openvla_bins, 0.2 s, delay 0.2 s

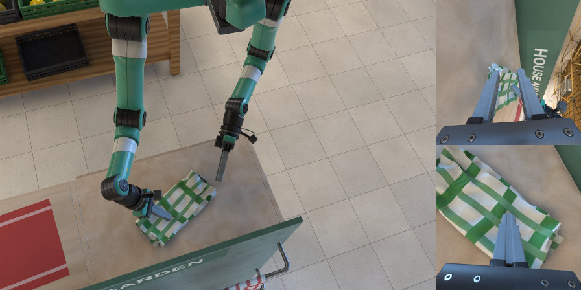R -163 230 1363, 51 45 73, -13 88 -46, 0. L 4 108 1401, -24 96 -12, 11 -9 -99, 30. Base. Camera 2488, 8 -45 -89

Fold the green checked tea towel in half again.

128 128 128 128 128 128 1 128 128 128 109 206 120 95 128 128 128
